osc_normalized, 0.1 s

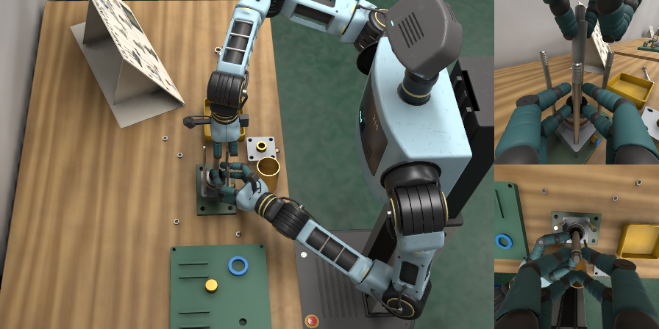R 439 -31 186, 0 0 -100, 5 -100 0, 9, tips 19 -13 130, 19 12 130, -19 5 130, -19 -5 130. L 444 -14 96, 69 -70 -17, -71 -70 0, 13, tips 18 15 131, 19 -15 131, -19 -15 131, -19 16 131. Base. Camera 497 816 1447, -7 -54 -84, -100 6 5

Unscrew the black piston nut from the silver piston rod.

[0.009, 0.023, 0.000, 0.004, 0.000, -0.355, 1.00, 0.000, 0.000, 0.000, 0.000, 0.000, 0.000, 0.000, 0.000, 0.000, 0.000, 0.000, 0.000, 0.000, 0.000, 0.000, 0.000, 0.000, 0.000, 0.76, 0.000, 0.000, 0.000, 0.000, 0.000, 0.000, 0.000, 0.000, 0.000, 0.000, 0.000, 0.000, 0.000, 0.000, 0.000]
